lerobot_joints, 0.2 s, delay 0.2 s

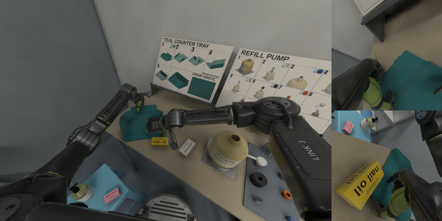R joints 87 11 -110 97 55 -34 -7, 456 113 820, 53 3 -85, -20 98 -10, 51, tips 15 1 124, 14 92 125, 7 43 74, -10 40 66, -21 39 59. L joints 50 26 -34 70 32 -76 21, 629 255 800, -12 0 -99, -99 -4 12, 30, tips 16 -16 107, 16 -78 107, 6 -44 74, -10 -40 66, -22 -39 60. Torso joints 368. Base. Head 8 45. Camera 99 9 1339, 70 10 -71, 14 -99 0
{"right_j1.pos": 87.4, "right_j2.pos": 11.2, "right_j3.pos": -109.9, "right_j4.pos": 97.1, "right_j5.pos": 55.3, "right_j6.pos": -33.5, "right_j7.pos": -7.0, "right_grip.pos": 54, "right_thumb_x.pos": 14.9, "right_thumb_y.pos": 1.0, "right_thumb_z.pos": 124.4, "right_index_x.pos": 13.9, "right_index_y.pos": 91.6, "right_index_z.pos": 125.3, "right_middle_x.pos": 6.6, "right_middle_y.pos": 43.3, "right_middle_z.pos": 74.3, "right_ring_x.pos": -9.9, "right_ring_y.pos": 40.2, "right_ring_z.pos": 66.1, "right_little_x.pos": -21.2, "right_little_y.pos": 39.0, "right_little_z.pos": 59.4, "left_j1.pos": 49.5, "left_j2.pos": 26.1, "left_j3.pos": -34.1, "left_j4.pos": 69.5, "left_j5.pos": 31.8, "left_j6.pos": -75.5, "left_j7.pos": 21.5, "left_grip.pos": 31, "left_thumb_x.pos": 16.1, "left_thumb_y.pos": -16.1, "left_thumb_z.pos": 106.9, "left_index_x.pos": 15.9, "left_index_y.pos": -78.0, "left_index_z.pos": 107.3, "left_middle_x.pos": 6.1, "left_middle_y.pos": -43.5, "left_middle_z.pos": 74.1, "left_ring_x.pos": -9.8, "left_ring_y.pos": -40.2, "left_ring_z.pos": 66.3, "left_little_x.pos": -21.6, "left_little_y.pos": -39.0, "left_little_z.pos": 59.8, "t1.pos": 367.6, "forward.pos": 0.0, "left.pos": 0.0, "turn_left.pos": 0.0, "pan.pos": 7.9, "tilt.pos": 45.0}

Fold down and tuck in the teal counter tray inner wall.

{"right_j1.pos": 87.0, "right_j2.pos": 9.3, "right_j3.pos": -111.4, "right_j4.pos": 95.1, "right_j5.pos": 56.1, "right_j6.pos": -35.3, "right_j7.pos": -7.4, "right_grip.pos": 57, "right_thumb_x.pos": 14.7, "right_thumb_y.pos": 1.3, "right_thumb_z.pos": 124.7, "right_index_x.pos": 21.8, "right_index_y.pos": 99.4, "right_index_z.pos": 124.8, "right_middle_x.pos": 6.6, "right_middle_y.pos": 43.3, "right_middle_z.pos": 74.4, "right_ring_x.pos": -9.9, "right_ring_y.pos": 40.2, "right_ring_z.pos": 66.3, "right_little_x.pos": -20.9, "right_little_y.pos": 39.0, "right_little_z.pos": 59.4, "left_j1.pos": 48.4, "left_j2.pos": 27.2, "left_j3.pos": -33.7, "left_j4.pos": 73.5, "left_j5.pos": 31.9, "left_j6.pos": -77.9, "left_j7.pos": 22.9, "left_grip.pos": 19, "left_thumb_x.pos": 16.0, "left_thumb_y.pos": -16.1, "left_thumb_z.pos": 106.6, "left_index_x.pos": 16.0, "left_index_y.pos": -76.5, "left_index_z.pos": 107.3, "left_middle_x.pos": 6.1, "left_middle_y.pos": -43.6, "left_middle_z.pos": 74.2, "left_ring_x.pos": -10.1, "left_ring_y.pos": -40.3, "left_ring_z.pos": 66.6, "left_little_x.pos": -21.4, "left_little_y.pos": -39.1, "left_little_z.pos": 59.9, "t1.pos": 367.1, "forward.pos": 0.0, "left.pos": 0.1, "turn_left.pos": 0.0, "pan.pos": 7.8, "tilt.pos": 45.0}
